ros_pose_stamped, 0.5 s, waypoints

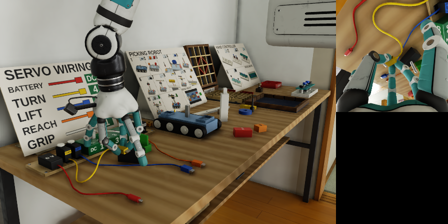R 474 308 71, 3 -15 -99, 22 -96 15, 15, tips 0 -16 146, 93 -31 143, 9 12 146, -9 12 146, -97 -31 141. Base. Camera -129 661 342, 75 -61 -26, -64 -77 0
pose: {position: {x: 0.4742, y: 0.3077, z: 0.0713}, orientation: {x: 0.990, y: 0.114, z: 0.005, w: 0.077}}
gripper: {position: 0.0148}
thumb: {thumb_x: 0.0000, thumb_y: -0.0162, thumb_z: 0.1463}
index: {index_x: 0.0929, index_y: -0.0307, index_z: 0.1426}
middle: {middle_x: 0.0085, middle_y: 0.0122, middle_z: 0.1463}
ring: {ring_x: -0.0087, ring_y: 0.0124, ring_z: 0.1458}
little: {little_x: -0.0973, little_y: -0.0315, little_z: 0.1412}
base: {forward: 0.0000, left: 0.0000, turn_left: 0.000}

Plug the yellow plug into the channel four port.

pose: {position: {x: 0.5789, y: 0.3562, z: 0.0713}, orientation: {x: 0.989, y: 0.031, z: 0.006, w: 0.145}}
gripper: {position: 0.0005}
thumb: {thumb_x: 0.0000, thumb_y: -0.0115, thumb_z: 0.1441}
index: {index_x: 0.0930, index_y: -0.0308, index_z: 0.1425}
middle: {middle_x: 0.0077, middle_y: 0.0088, middle_z: 0.1449}
ring: {ring_x: -0.0087, ring_y: 0.0084, ring_z: 0.1449}
little: {little_x: -0.0931, little_y: -0.0303, little_z: 0.1426}
base: {forward: -0.0001, left: 0.0002, turn_left: 0.001}
